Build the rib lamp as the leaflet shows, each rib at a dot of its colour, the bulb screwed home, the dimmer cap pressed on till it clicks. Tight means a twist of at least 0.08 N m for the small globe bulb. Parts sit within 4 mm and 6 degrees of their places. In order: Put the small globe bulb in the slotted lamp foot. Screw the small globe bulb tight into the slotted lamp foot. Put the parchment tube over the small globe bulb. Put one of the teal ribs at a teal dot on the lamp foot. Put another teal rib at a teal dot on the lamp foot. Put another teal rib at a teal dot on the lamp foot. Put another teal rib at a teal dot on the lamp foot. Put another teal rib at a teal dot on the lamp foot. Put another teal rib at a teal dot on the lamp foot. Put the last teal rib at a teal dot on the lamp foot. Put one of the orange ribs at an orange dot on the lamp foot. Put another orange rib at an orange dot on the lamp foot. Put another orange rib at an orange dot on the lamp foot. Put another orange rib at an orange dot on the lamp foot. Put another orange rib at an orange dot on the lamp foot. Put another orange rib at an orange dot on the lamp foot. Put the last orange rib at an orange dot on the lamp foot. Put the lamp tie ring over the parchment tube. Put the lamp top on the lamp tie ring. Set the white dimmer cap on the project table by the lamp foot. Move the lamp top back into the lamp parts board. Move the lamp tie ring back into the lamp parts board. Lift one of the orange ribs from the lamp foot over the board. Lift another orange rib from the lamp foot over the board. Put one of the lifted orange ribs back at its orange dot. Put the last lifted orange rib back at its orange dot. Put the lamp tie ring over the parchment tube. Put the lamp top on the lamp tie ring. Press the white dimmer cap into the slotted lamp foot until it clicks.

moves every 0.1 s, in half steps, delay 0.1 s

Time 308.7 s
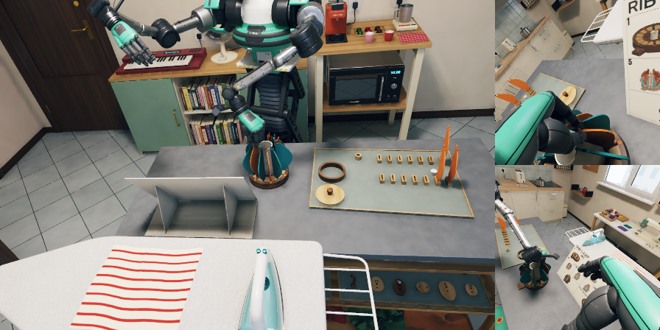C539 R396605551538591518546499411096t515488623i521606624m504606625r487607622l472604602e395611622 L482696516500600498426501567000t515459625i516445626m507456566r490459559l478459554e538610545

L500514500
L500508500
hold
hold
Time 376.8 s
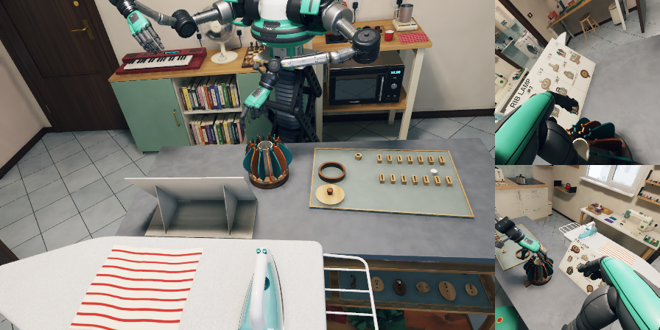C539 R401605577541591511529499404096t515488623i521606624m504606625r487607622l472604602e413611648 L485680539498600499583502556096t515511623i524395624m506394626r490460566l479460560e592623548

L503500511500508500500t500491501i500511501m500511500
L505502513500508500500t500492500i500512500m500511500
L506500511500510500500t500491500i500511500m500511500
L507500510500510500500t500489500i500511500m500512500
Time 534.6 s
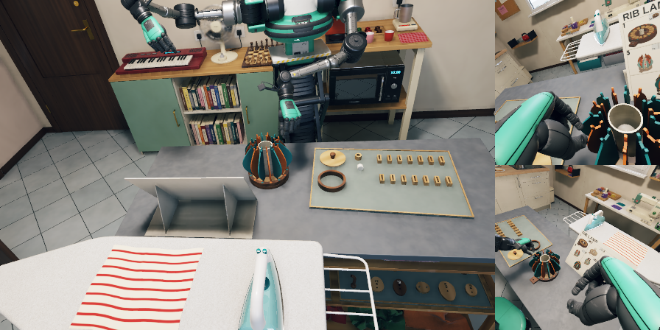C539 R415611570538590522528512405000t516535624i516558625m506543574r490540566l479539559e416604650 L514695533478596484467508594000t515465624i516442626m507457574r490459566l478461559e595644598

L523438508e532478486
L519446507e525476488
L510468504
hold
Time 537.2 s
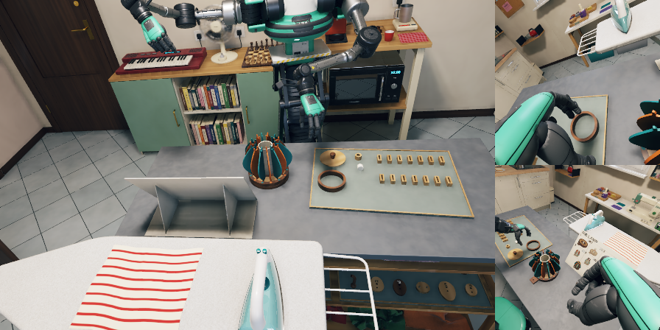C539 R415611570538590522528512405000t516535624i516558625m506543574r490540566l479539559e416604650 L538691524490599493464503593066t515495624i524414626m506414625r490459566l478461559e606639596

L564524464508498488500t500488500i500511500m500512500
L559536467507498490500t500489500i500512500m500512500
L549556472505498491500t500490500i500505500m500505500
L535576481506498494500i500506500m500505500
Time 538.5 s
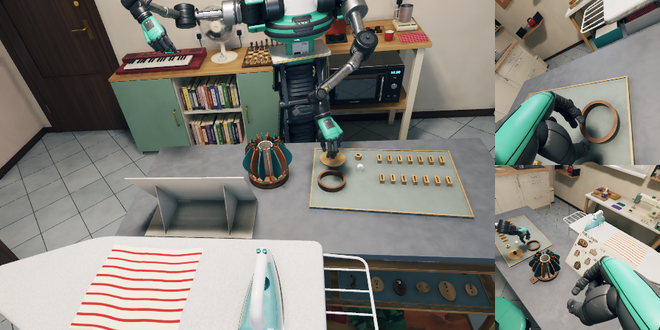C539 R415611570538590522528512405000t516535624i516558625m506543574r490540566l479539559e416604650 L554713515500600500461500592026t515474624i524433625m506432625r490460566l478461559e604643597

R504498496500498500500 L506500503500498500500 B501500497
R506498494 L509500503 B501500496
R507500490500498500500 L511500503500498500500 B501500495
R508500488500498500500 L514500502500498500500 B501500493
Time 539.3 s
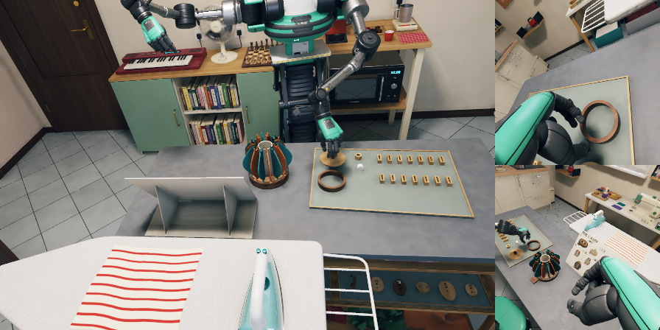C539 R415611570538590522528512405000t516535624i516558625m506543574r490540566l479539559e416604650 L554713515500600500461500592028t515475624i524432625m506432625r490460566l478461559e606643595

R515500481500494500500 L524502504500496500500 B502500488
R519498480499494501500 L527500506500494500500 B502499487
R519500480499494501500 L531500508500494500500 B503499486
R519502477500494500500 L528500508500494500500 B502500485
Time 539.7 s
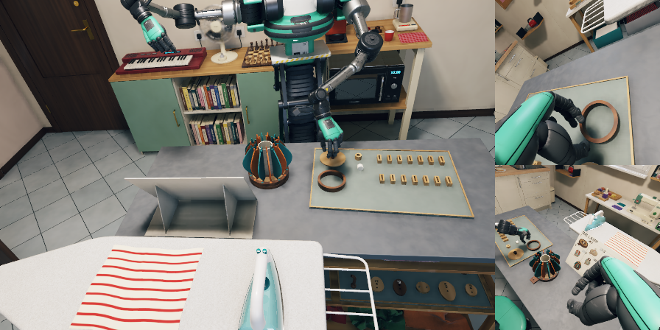C539 R415611570538590522528511405000t516535624i516558625m506543574r490540566l479539559e416604650 L555713515500600500461500592028t515475624i524432625m506432625r490460566l478461559e608643593

R522500477501494499500 L533500506500494500500 B502500484
R522498477500494500500 L536500509500494500500 B503499484
R523498475500494500500 L537498510500494500500 B503499483
R523500473500494500500 L538500509501492499500 B503499482
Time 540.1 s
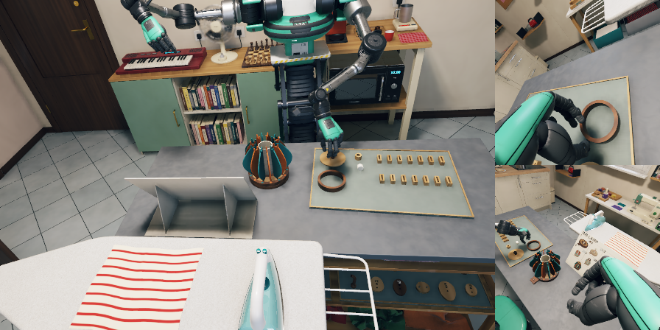C539 R415610570538590522528511405000t516535624i516558625m506543574r490540566l479539559e416604650 L555713515500600499461501592028t515475624i524432625m506432625r490460566l478461559e611644590

R525500471500492500500 L538500509501492499500e530494503 B503500481
R526500472500492500500 L540500510500492500500 B504500480
R529500470500492500500 L543500510500492500500 B503499479
R530498468500492500500 L547502512501492501500 B504499479
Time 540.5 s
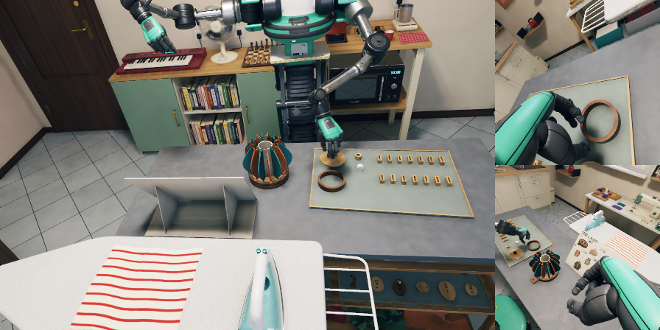C539 R415611570538590522528512405000t516535624i516558625m506543574r490540566l479539559e416604650 L554713515500600499461501592028t515475624i524432625m506432625r490460566l478461559e613643586

R529498467499492499500 L546500510501490501500 B504499478
R529500467499492499500 L546500510500490500500 B504499478
R532500467499490501500 L547500512501490499500 B503499477
R532500467499490501500e506496470 L550500514501490499500 B504500476
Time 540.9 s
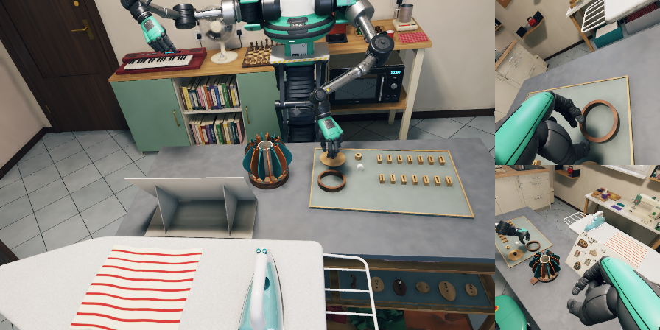C539 R415611569538590522528511405000t516535624i516558625m506543574r490540566l479539559e416605650 L555713515500600499461500592028t515475624i524432625m506432625r490460566l478461559e616644582

R533498465500490500500e508492469 L551500513500490500500 B504499475
R534498464500490500500 L553500511500490500500 B504499476
R533500462500490500500 L551500513500490500500 B504499475
R533502462500490500500 L550500514500490500500e540490510 B505499474
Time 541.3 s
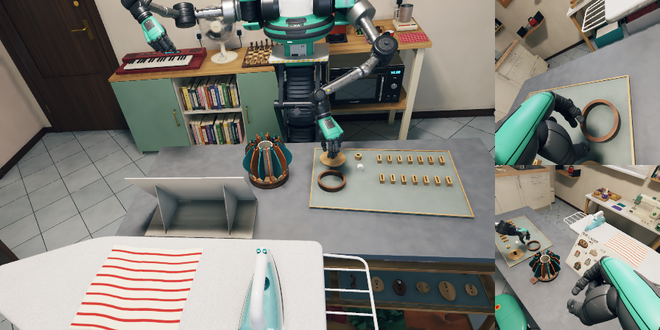C539 R415610570538590522529511405000t516535624i516558625m506543574r490540566l479539559e416604650 L555713515500600500461500592028t515475624i524432625m506432625r490460566l478461559e618644579

R534500464500490500500 L553500514501490501500 B505499474
R534500461500490500500 L554500513503490500500 B504499474
R536498462500490500500 L556500514501490499500 B504499474
R537498464500490500500 L556500514500490500500 B504499474
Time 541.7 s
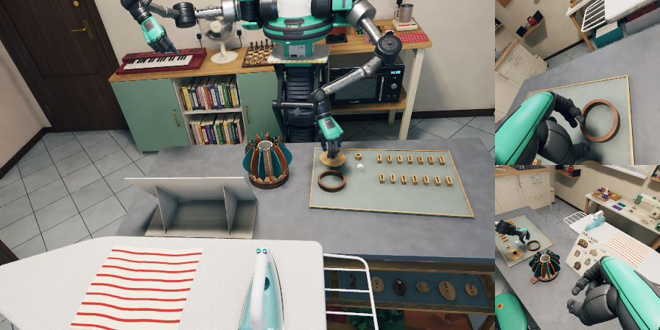C539 R415611570538590522528512405000t516535624i516558625m506543574r490540566l479539559e416603650 L555713515500600500461500592028t515475624i524432625m506432625r490460566l478461559e621642573

R536500462500490500500 L554500513500490500500 B505499474
R536500459500490500500 L554500513500488500500 B505499473
R536500459500490500500 L554500513500488500500 B505499473
R534500461500490500500 L556500514501490499500 B504499473
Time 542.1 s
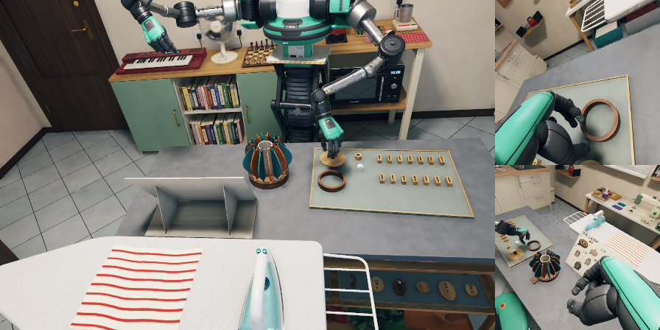C539 R415611570538590522528512405000t516535624i516558625m506543574r490540566l479539559e417603650 L555713515500600499461500592028t515475624i524432625m506432625r490460566l478461559e622640569

R536498462497490500500 L554500516501490499500 B504499474
R534498464497488500500 L554498516500490500500e536482512 B504499474
R536500462500488500500 L554500516500490500500 B504499474
R534500461500490500500 L554500513501490501500 B504499474
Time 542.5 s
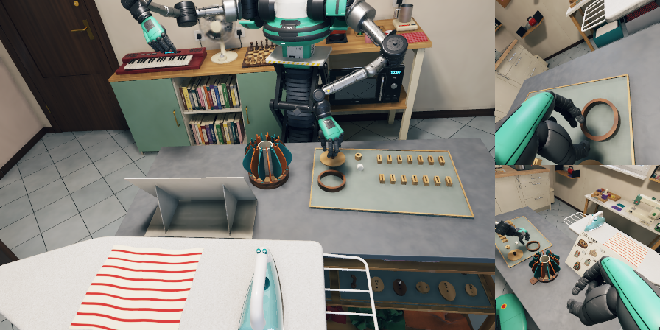C539 R415611570538590522529511405000t516535624i516558625m506543574r490540566l479539559e418602650 L555713516500600499461501592028t515475624i524432625m506432625r490460566l478461559e622638565

R534500461500490500500 L551502513503488500500 B505499474
R534500464500490500500e512492470 L553500511501488499500 B505499474
R534500464500490500500e512492470 L551500513500490500500 B504499475
R532500464500492500500e512494467 L553500514500490500500 B504499475
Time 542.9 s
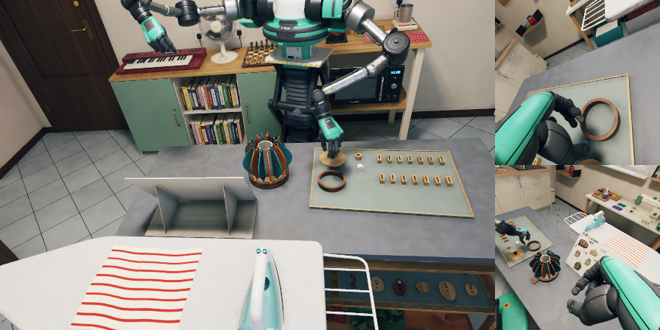C539 R415611570538590522529512405000t516535624i516558625m506543574r490540566l479539559e419601650 L555713515500600500461500592028t515475624i524432625m506432625r490460566l478461559e622635560

R533498465499490501500e513494469 L551498516500490500500 B504499476
R532498467499490501500 L548498513500490500500 B504499476
R530500465500492500500 L547502512501492499500 B504499477
R530498465500492500500 L546500510501492499500 B504500477
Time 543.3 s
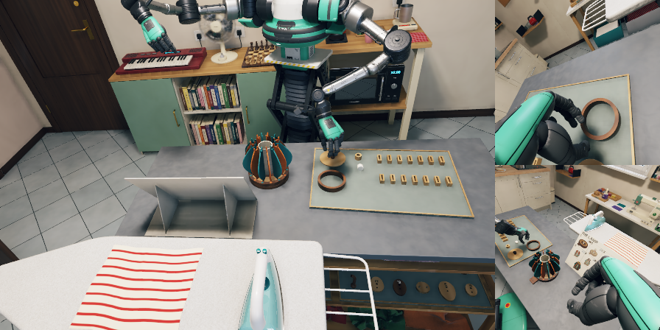C539 R415611570537590522529512405000t516535624i516558625m506543574r490540566l479539559e421600650 L555713516500600499461500592028t515475624i524432625m506432625r490460566l478461559e622630555

R529500467500492500500 L546500510501490499500 B504500478
R529500470500492500500 L546500510500490500500 B503499478
R528498471500492500500 L544500512500492500500 B503499479
R526498472500492500500 L541498512500492500500 B503499480
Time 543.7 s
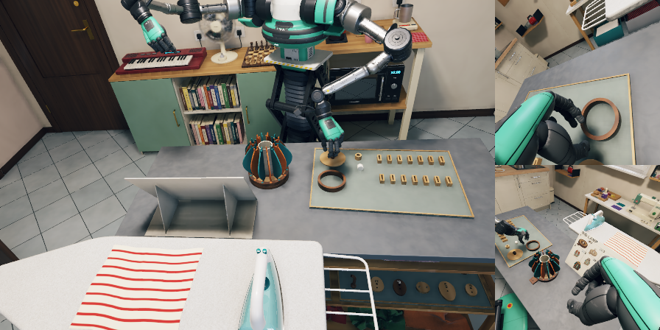C539 R415611570538590522528512405000t516535624i516558625m506543574r490540566l479539559e423599649 L555713515500600500461500592028t515475624i524432625m506432625r490460566l478461559e620626551

R526500472499492499500 L538500512500492500500 B504499481
R525500471500492500500 L537500508501492501500 B503499482
R522500474500492500500 L536500509501494499500 B503500482
R523498475500494500500 L536500509501494499500 B503500483
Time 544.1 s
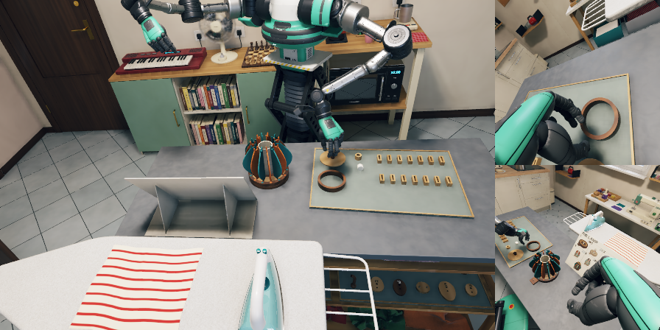C539 R415611570538590523529512405000t516535624i516558625m506543574r490540566l479539559e425598648 L555713515500600500461500592028t515475624i524432625m506432625r490460566l478461559e619623548

R523498478499494501500 L533500509500494500500 B503500484
R519500480499494501500 L531500508500494500500 B502499486
R518500481500494500500 L528498508500494500500 B502499486
R517500483 L527498506500494500500 B502499487
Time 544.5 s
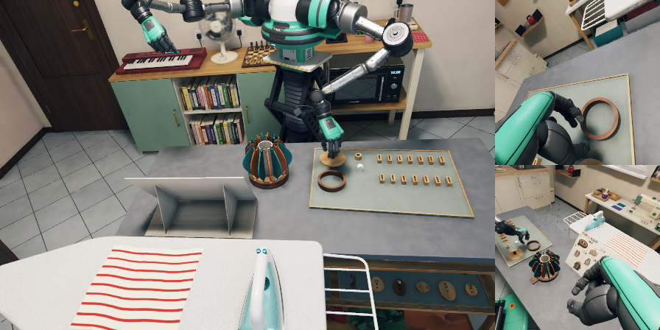C539 R415611570538590522528511405000t516535624i516558625m506543574r490540566l479539559e426597648 L555713516500600500461500592028t515475624i524432625m506432625r490460566l478461559e617619546

R514500483500496500500 L524500506500494500500 B502500488
R514500483500496500500 L523500505 B502500489
R515498484500496500500 L521500504500496500500 B502500490
R512498487500496500500 L518500504500496500500 B502500491
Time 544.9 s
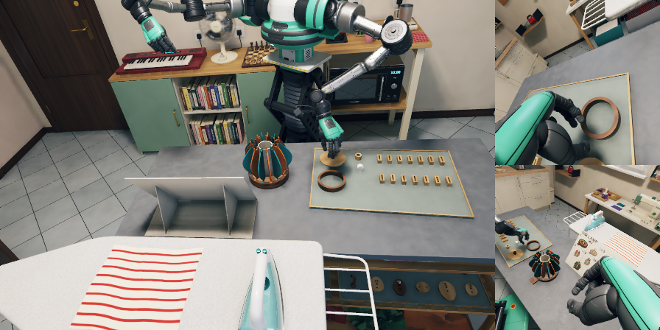C539 R415611570538590522528512405000t516535624i516558625m506543574r490540566l479539559e428597648 L555713516500600500462500592028t515475624i524432625m506432625r490460566l478461559e615617544

R510500490 L514500505500496500500 B501500492
R508500491500498500500 L513498504 B501499493
R507500493500498500500 L511498503500498500500 B501499495
R506498494 L509498503 B501500496
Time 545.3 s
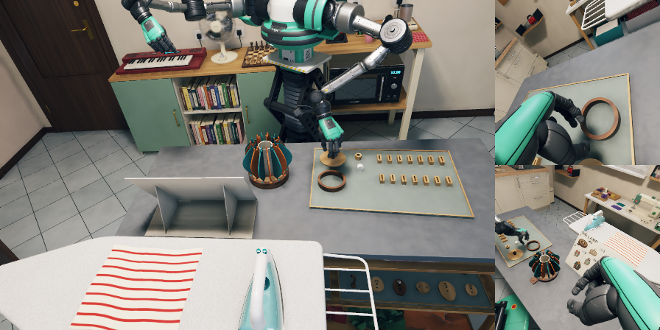C539 R415611570538590522528512405000t516535624i516558625m506543574r490540566l479539559e429596647 L555713515500600500461500592028t515475624i524432625m506432625r490460566l478461559e614615543

R504500496500498500500 L506500503 B500500497
B500500498
L504500501
L503500500500498500500
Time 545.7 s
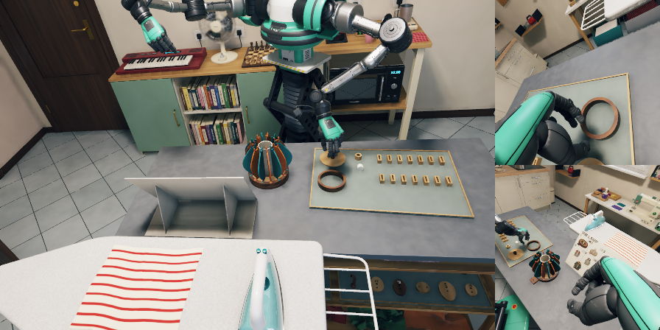C539 R415611570538590522528512405000t516535624i516558625m506543574r490540566l479539559e429596647 L555713516500600500462500592028t515475624i524432625m506432625r490460566l478461559e614615543

hold
hold
hold
L510500493500518500500
